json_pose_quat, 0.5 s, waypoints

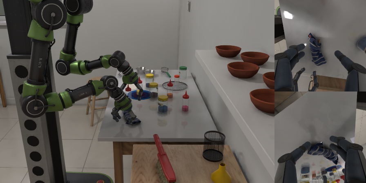R 340 -43 46, -3 34 -94, -94 32 14, 50, tips 0 -34 145, 12 33 146, -12 33 146. L 358 134 92, 1 -13 -99, 99 17 -1, 80, tips 0 48 146, 12 -48 147, -12 -50 147. Base. Camera 507 -1347 728, -7 93 -37, 100 7 -1
{"right": {"position": [0.340, -0.043, 0.046], "rotation": [0.088, -0.563, 0.808, 0.149], "gripper": 0.050, "thumb": [0.000, -0.034, 0.145], "index": [0.012, 0.033, 0.146], "middle": [-0.012, 0.033, 0.146]}, "left": {"position": [0.358, 0.134, 0.092], "rotation": [0.043, 0.644, 0.762, -0.046], "gripper": 0.080, "thumb": [0.000, 0.048, 0.146], "index": [0.012, -0.048, 0.147], "middle": [-0.012, -0.050, 0.147]}, "base": [0.000, 0.000, 0.000]}

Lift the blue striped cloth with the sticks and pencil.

{"right": {"thumb": [0.000, -0.035, 0.145], "middle": [-0.012, 0.033, 0.147]}, "left": {"position": [0.365, 0.153, 0.076], "rotation": [0.108, 0.639, 0.754, -0.111], "gripper": 0.064, "thumb": [0.000, 0.038, 0.145], "index": [0.012, -0.039, 0.146], "middle": [-0.012, -0.039, 0.146]}}
